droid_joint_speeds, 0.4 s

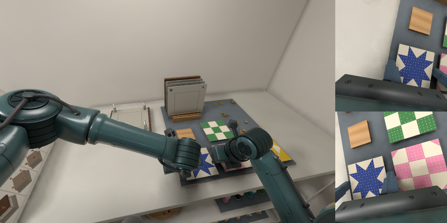R joints 0 23 -2 132 25 -103 21, 393 -255 25, 42 7 -90, -2 -100 -9, 0. L joints 91 -6 -112 98 -119 72 114, 394 -116 24, 42 -8 -90, -2 -100 8, 0. Torso joints 333. Base. Head -12 38. Camera 114 -17 494, 77 -16 -61, -20 -98 0

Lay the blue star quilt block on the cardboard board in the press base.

[0.01, -0.01, -0.03, 0.00, -0.02, -0.01, 0.01, 1.00, -0.01, -0.03, 0.00, -0.03, 0.00, 0.00, -0.01, 1.00, 0.000, 0.000, 0.000, 0.000, 0.00, 0.00]
